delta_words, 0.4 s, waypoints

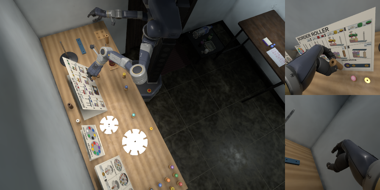R -284 1222 1137, -77 64 -4, -64 -77 -4, 25, tips 15 19 124, 15 75 126, 7 44 74, -10 40 66, -22 39 60. L -220 1196 605, -14 98 11, 63 0 78, 22, tips 15 -28 124, 24 -64 125, 6 -65 125, -10 -43 56, -22 -42 51. Base. Camera 1393, 12 93 35, 99 -13 0

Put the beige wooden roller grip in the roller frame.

R right 0 close 1t500501500i500500500m500500500l500500500 L right 34 up 25 away 150 ccw 6 close 15t500492498i500504499m500504499r500501500l501501501
